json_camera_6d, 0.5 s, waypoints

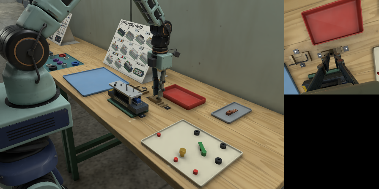R 71 -12 1077, -1 90 44, 62 35 -70, 19. Base. Camera 522, 1 -90 -45
{"arm": {"position": [0.071, -0.012, 1.077], "rotation": [0.787, -0.265, 0.557, 0.616, 0.353, -0.704], "gripper": 0.019}, "base": [0.000, 0.000, 0.000]}

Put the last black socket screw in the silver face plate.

{"arm": {"position": [0.068, 0.001, 1.085], "rotation": [0.788, -0.267, 0.554, 0.615, 0.351, -0.706], "gripper": 0.019}, "base": [0.000, 0.000, 0.000]}
